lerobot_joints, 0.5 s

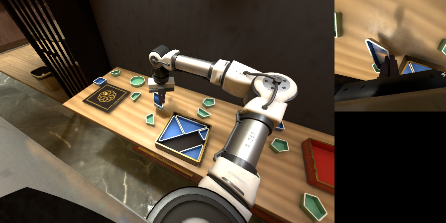R joints 16 103 -91 100 -78 86 51, 662 292 88, 1 0 -100, 54 -84 0, 2. Torso joints 605. Base. Head 28 48. Camera 240 37 555, 59 31 -74, 47 -88 0
{"j1.pos": 15.9, "j2.pos": 102.9, "j3.pos": -91.3, "j4.pos": 100.2, "j5.pos": -77.9, "j6.pos": 86.5, "j7.pos": 51.0, "grip.pos": 2, "t1.pos": 605.3, "forward.pos": 0.0, "left.pos": 0.0, "turn_left.pos": 0.0, "pan.pos": 28.1, "tilt.pos": 48.1}

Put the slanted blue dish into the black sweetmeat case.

{"j1.pos": 26.1, "j2.pos": 101.9, "j3.pos": -87.4, "j4.pos": 115.5, "j5.pos": -78.3, "j6.pos": 87.2, "j7.pos": 35.7, "grip.pos": 0, "t1.pos": 604.3, "forward.pos": -0.1, "left.pos": 0.0, "turn_left.pos": 0.0, "pan.pos": 28.1, "tilt.pos": 48.1}
